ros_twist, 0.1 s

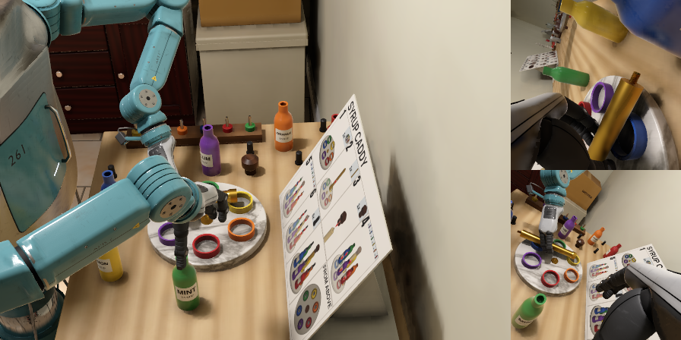R 495 -133 233, 0 0 -100, 21 98 0, 96, tips 15 -12 123, 21 106 124, 4 106 125. L 370 141 48, 44 14 -89, -31 95 0, 30, tips 15 -26 124, 21 -70 125, 4 -71 125. Base. Camera 789 -874 1026, -20 74 -64, 97 23 -4

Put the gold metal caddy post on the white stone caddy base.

right_twist: {linear: {x: 0.000, y: 0.000, z: 0.000}, angular: {x: 0.00, y: 0.00, z: 0.00}}
right_gripper: {position: 0.096}
right_thumb: {thumb_x: 0.000, thumb_y: 0.000, thumb_z: 0.000}
right_index: {index_x: 0.000, index_y: 0.000, index_z: 0.000}
right_middle: {middle_x: 0.000, middle_y: 0.000, middle_z: 0.000}
left_twist: {linear: {x: 0.000, y: 0.000, z: 0.000}, angular: {x: 0.00, y: 0.00, z: 0.00}}
left_gripper: {position: 0.017}
left_thumb: {thumb_x: 0.000, thumb_y: 0.019, thumb_z: 0.001}
left_index: {index_x: 0.000, index_y: 0.000, index_z: 0.000}
left_middle: {middle_x: 0.000, middle_y: 0.000, middle_z: 0.000}
cmd_vel: {linear: {x: 0.000, y: 0.000}, angular: {z: 0.00}}
